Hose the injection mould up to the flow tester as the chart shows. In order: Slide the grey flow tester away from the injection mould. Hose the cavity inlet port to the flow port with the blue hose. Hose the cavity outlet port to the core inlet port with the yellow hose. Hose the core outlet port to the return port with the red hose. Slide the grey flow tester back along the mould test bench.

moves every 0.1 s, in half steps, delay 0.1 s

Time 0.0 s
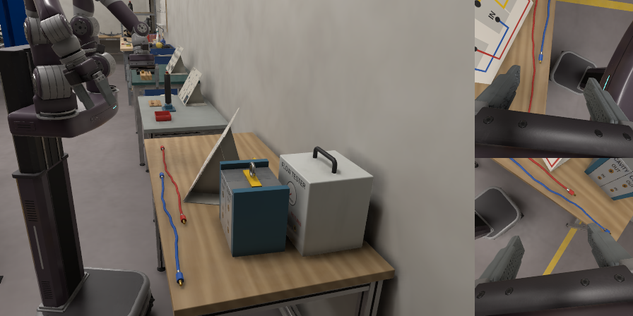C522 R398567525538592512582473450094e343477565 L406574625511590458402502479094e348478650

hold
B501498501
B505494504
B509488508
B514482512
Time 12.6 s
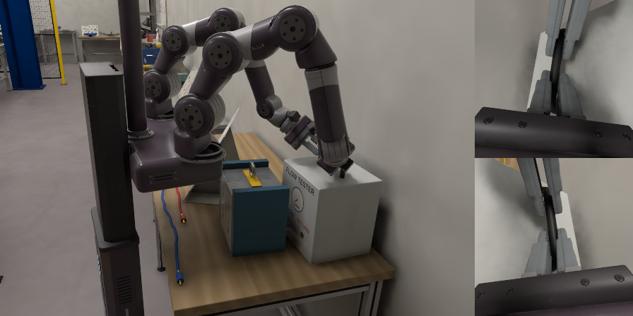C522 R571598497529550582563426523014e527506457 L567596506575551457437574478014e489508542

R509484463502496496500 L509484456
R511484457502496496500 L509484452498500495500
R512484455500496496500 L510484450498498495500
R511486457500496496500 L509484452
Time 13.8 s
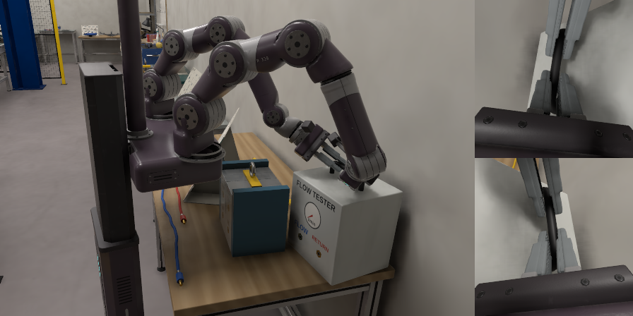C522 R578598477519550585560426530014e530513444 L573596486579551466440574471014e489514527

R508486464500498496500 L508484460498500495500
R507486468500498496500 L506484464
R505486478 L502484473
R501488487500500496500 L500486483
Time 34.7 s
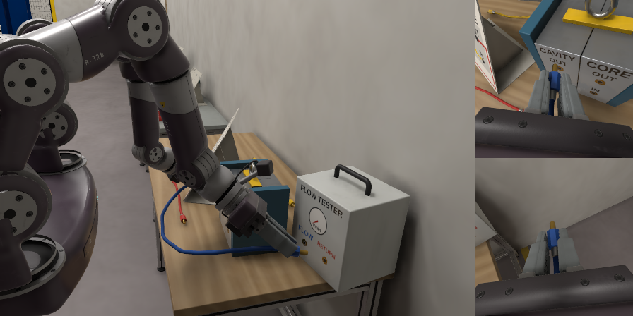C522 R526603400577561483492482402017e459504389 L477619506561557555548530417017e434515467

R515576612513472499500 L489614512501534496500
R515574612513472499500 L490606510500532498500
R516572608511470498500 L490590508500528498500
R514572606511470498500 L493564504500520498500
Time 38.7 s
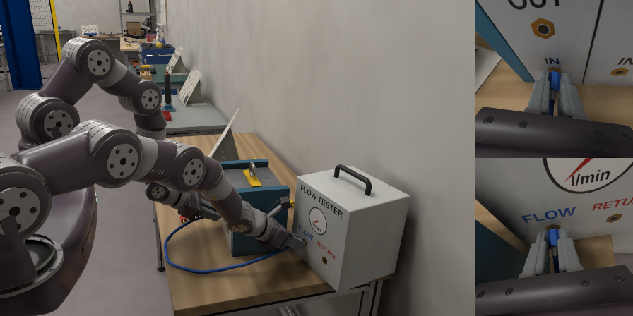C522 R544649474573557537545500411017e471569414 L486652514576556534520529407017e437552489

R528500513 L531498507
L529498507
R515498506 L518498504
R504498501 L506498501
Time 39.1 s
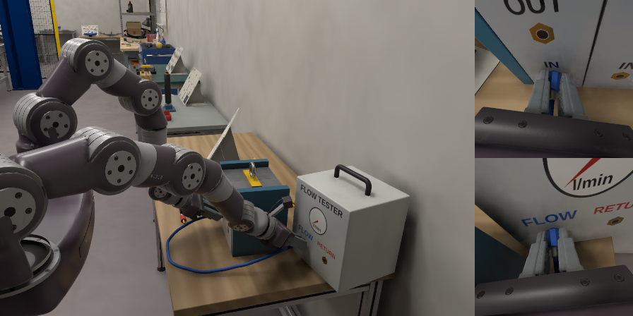C522 R545649475573557537545500411017e471571414 L487652515575556534520529406017e438552488

R495498497 L494498499
R493498494 L492498498
hold
hold
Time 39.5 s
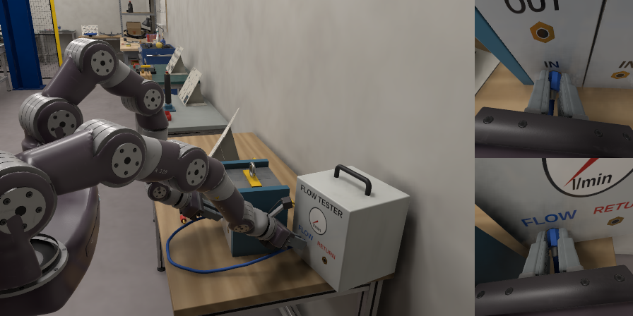C522 R545649475573556538546500411017e471568414 L487652515577555533519529406017e436552489

R497496497 L497496497 B500500500
hold
hold
hold
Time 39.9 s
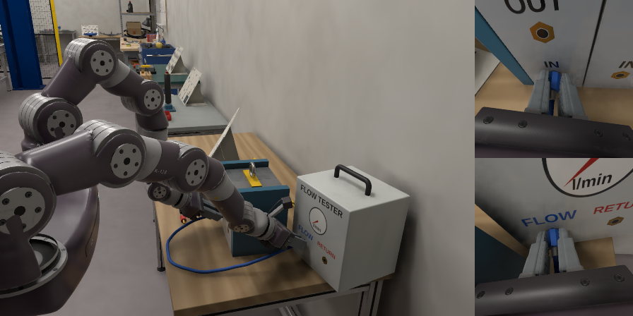C522 R545649475573556538546500411017e471568414 L487652515576555533519529406017e437552489

hold
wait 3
R497496497500500500525 L497496497500500500525
hold
hold
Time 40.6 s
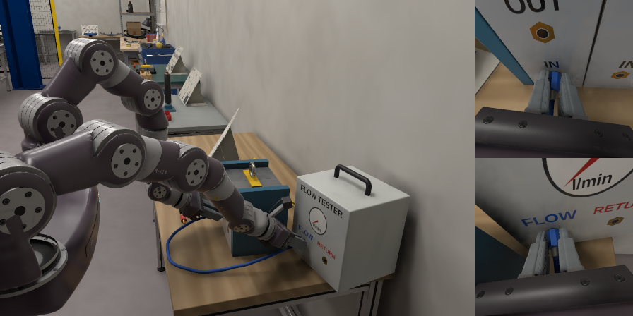C522 R545649475573556538545500411032e471568414 L487652515576555533519529406026e437552489

L500498498
hold
R497496495 L497496497
R490490491 L489490493
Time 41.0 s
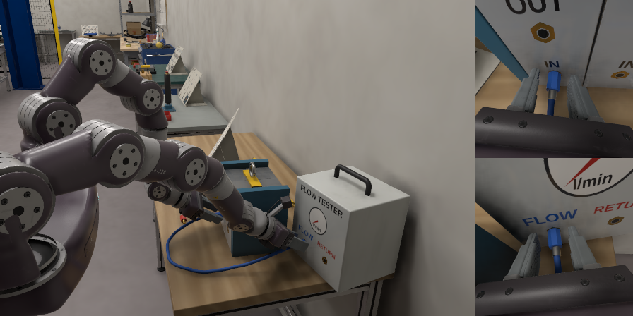C522 R545649475573557538546500411042e471568414 L487652515576555533519529406042e437552489

R482474490 L482474488500500498500
R476456486 L476454480
R471442475500502498500 L473434475500496500500
R469432458498506500500 L473418473502490500500
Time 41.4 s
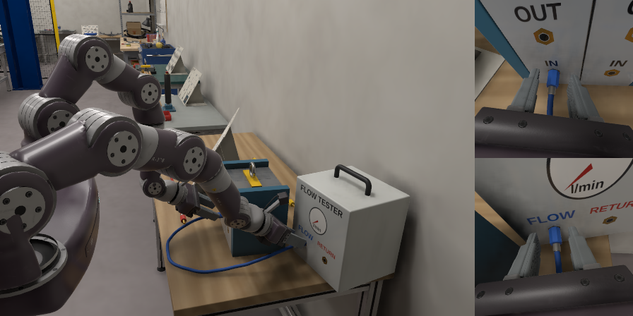C522 R541644473573556538546500411042e470561414 L484646512577555533520529406042e435546489

R472430436496512501500 L481402475502480500500
R475436412494518501500 L488386479500468498500
R480438393492522500500 L492376482500458498500
R482442383492526500500 L494374482502454500500
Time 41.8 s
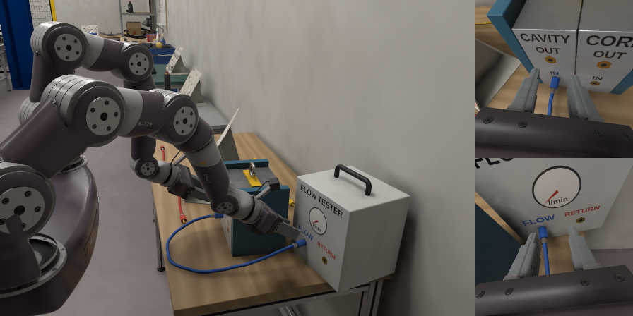C522 R535630460576557531538498408042e466541411 L479625507571555545534530411042e433525477

R482442381490528500500 L494372482502454500500
R482444383490526500500 L494372482500454500500
R481444385489526502500 L494380482500456498500
R482442381489528502500 L494386480500458498500
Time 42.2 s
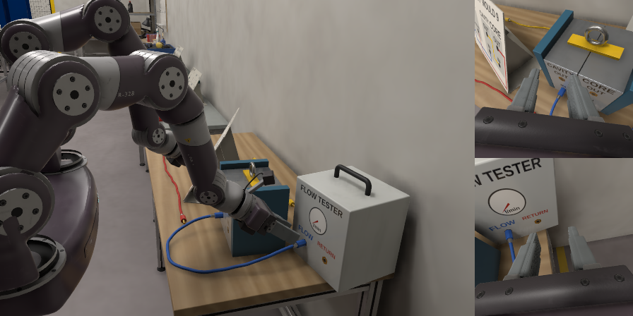C522 R531618435580558513522493403042e463524402 L477598504552554566562530427042e427501458

R480444381488528499500 L496410483500466500500
R479444376488528499500 L497440487500476502500
R479442378490528500500 L497468493500486500500
R478442380490528500500 L499486498
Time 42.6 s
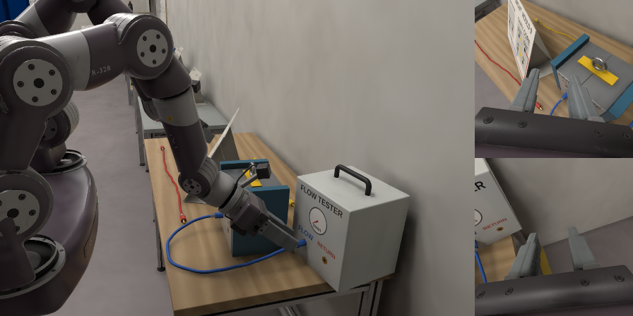C522 R527606409581559494503486401042e459510392 L475579500534555576578529444042e420489450

R476442380489530502500
R476440380489530502500
R478442382490528500500
R478442382490528500500
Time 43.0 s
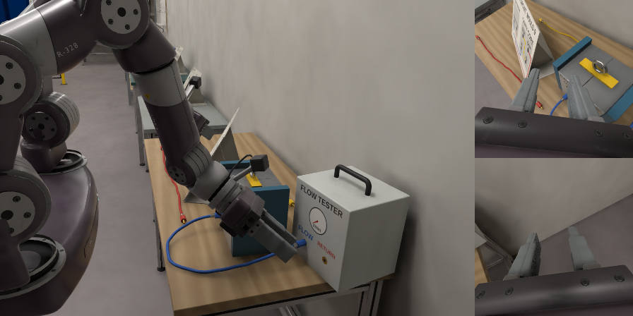C522 R523593383577558474483479404042e453498380 L476577500532555577579529446042e419489450

R477444386490526500500
R478448392490526500500
R479458413492522500500
R485470441494514501500
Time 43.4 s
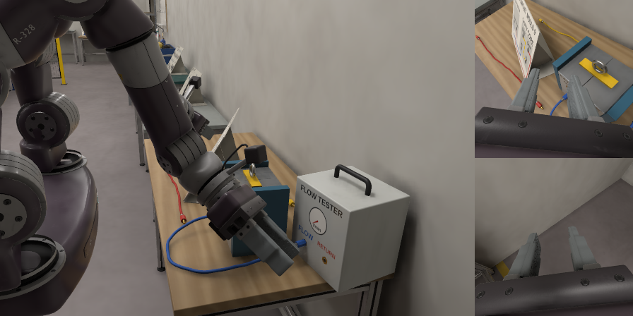C522 R518582359571556457466474410042e446490368 L476577500533555577579529446042e419489450

R493482470496508501500
Re506494501
R499498498
hold
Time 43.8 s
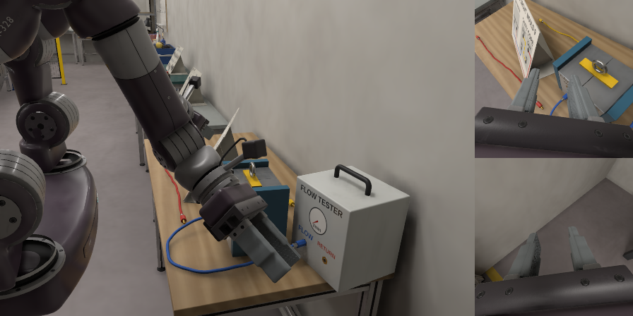C522 R517577351568555451461471413042e444487365 L475577500532554577579529446042e420488450

hold
hold
L496498499
R498498501
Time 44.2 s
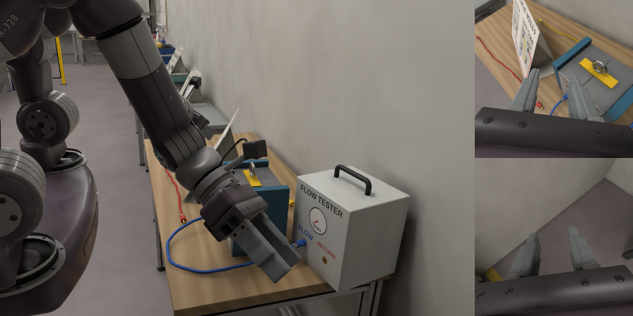C522 R517578351567555451460471413042e445487365 L476577500532555577579529446042e420488450

R498498501
hold
hold
B500501500
B501506500
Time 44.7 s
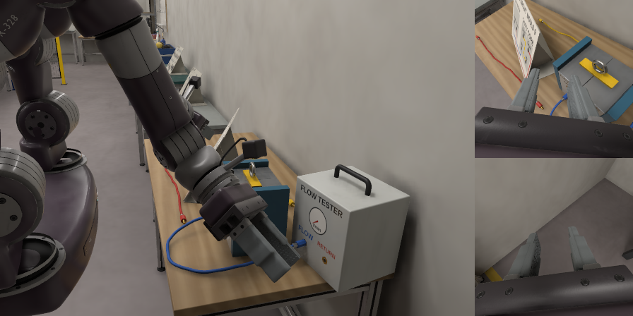C522 R517578351567555451460471413042e444487365 L475577500533555577579529446042e420488450

B502516500
B503527500
B504538500
B505547500
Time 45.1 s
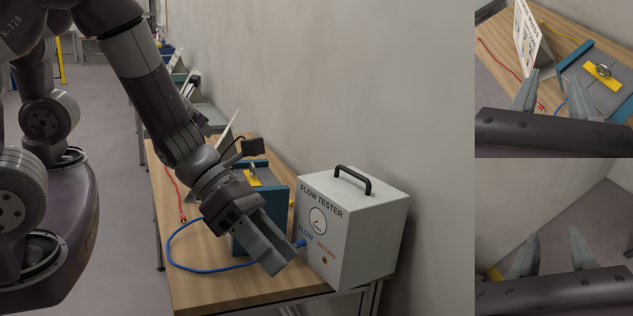C522 R516578356567555451460471413042e443487372 L475577505532554578579529446042e419488456

B506554500
L498500502 B506559500
B507562500
B507565500
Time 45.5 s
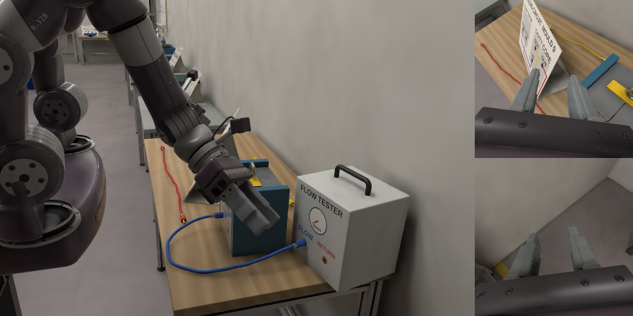C522 R512577381568555451460471413042e440487395 L470577530532555577579529446042e415488479

B507565500
B507562501
B506558501
B506553500
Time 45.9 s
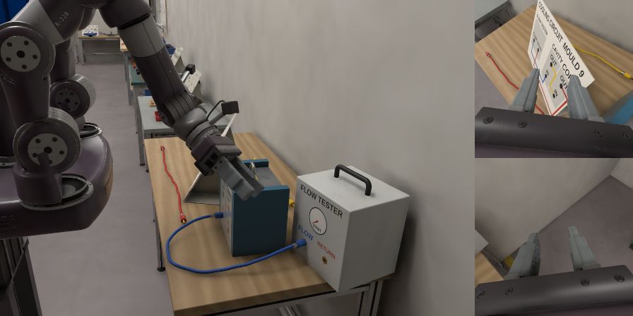C522 R507577409568555451460471413042e435487423 L466577558532555577579529446042e410488507

B505546500
B504537500
B503526500
B502515500
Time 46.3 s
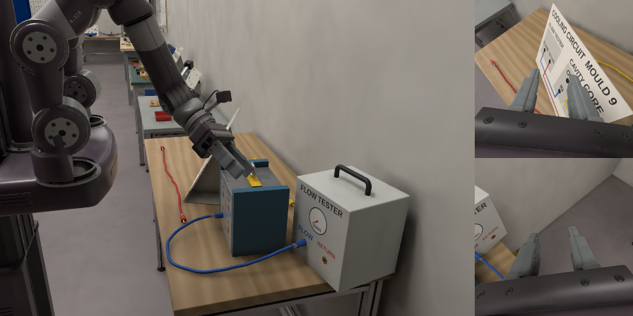C522 R504577430568555451460470413042e432487443 L462578579532555577579529446042e407488528

B502506500
B506505500
B514510500
B523517500
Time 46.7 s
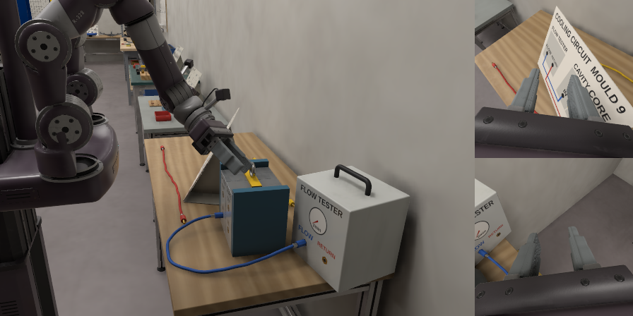C522 R504577433568555451460471413042e432487448 L462577582533554577579529446042e407488533

L505506515500500502500 B531523500
B538529500
B544533501
B549536501
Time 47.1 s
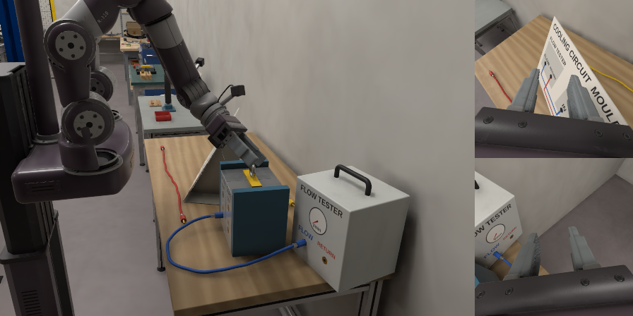C522 R513577447568555451461471413042e442487461 L472577596532554578579530446042e417488546

B551538500
L500498498 B552539500
B551538501
B550537501
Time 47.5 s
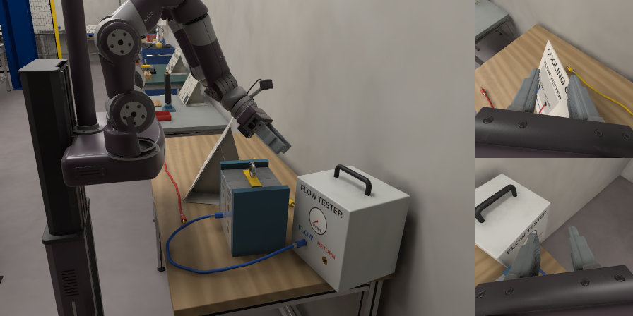C522 R531578469568555451461471413042e459487483 L489577618532554578579530447042e434488567

B547535500
B541531500
R495498495 B534526500
B527520500
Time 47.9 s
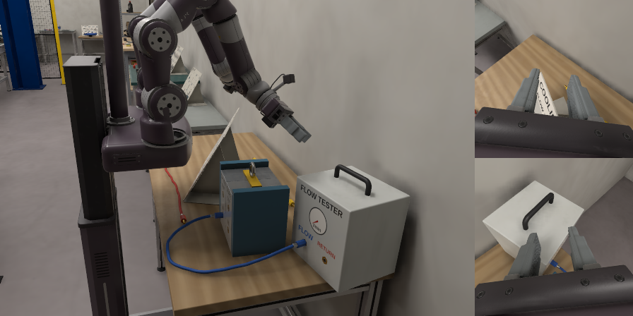C522 R547578490568555451461470413042e474487504 L505578639532555577579530447042e449488588

B519514500
B510507500
hold
hold
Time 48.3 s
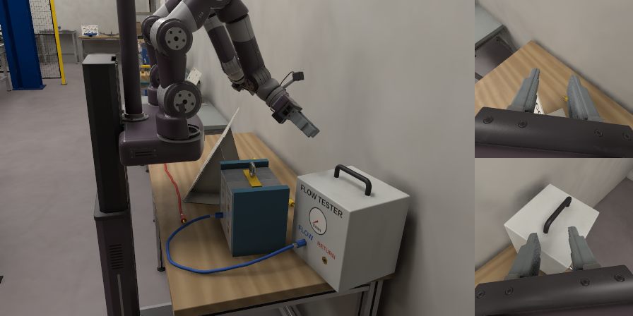C522 R553577499568555451461471413042e481487512 L511577648532555577579530447042e456488596

hold
hold
hold
hold
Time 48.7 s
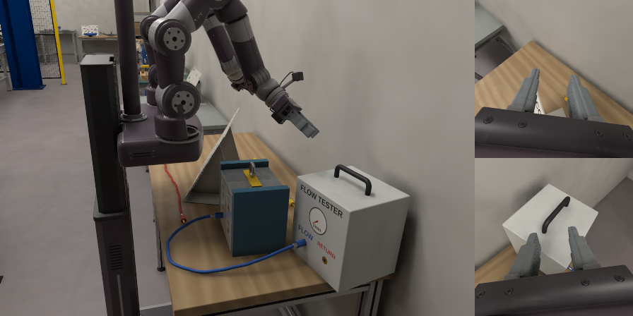C522 R553577498568555451461471413042e481487512 L511577647532554578579530447042e456488597

hold
hold
R508502508502504499500
R524508520505510495500
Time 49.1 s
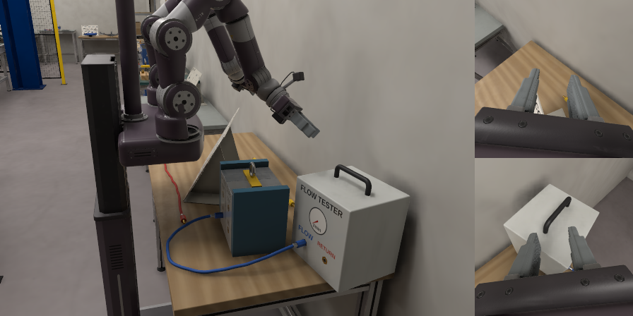C522 R553578498568555451461471413042e481487512 L511577647532554578579530447042e456488597

R544520541508518492500
R558532561511526490500
R559544571513528489500
R552554578515528489500
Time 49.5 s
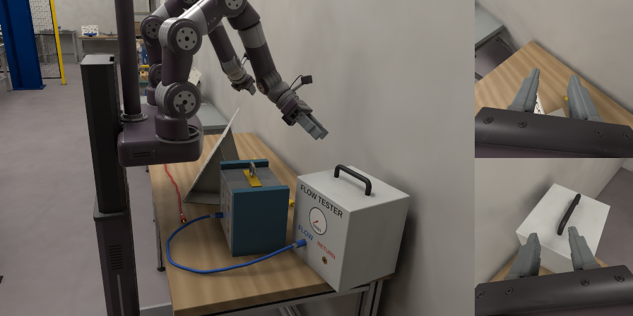C522 R562582507563555445447478418042e492493521 L511577647532554578579530447042e456488596

R536564582517530490500
R521576585516530492500
R507582582514526493500
R497590582514526495500
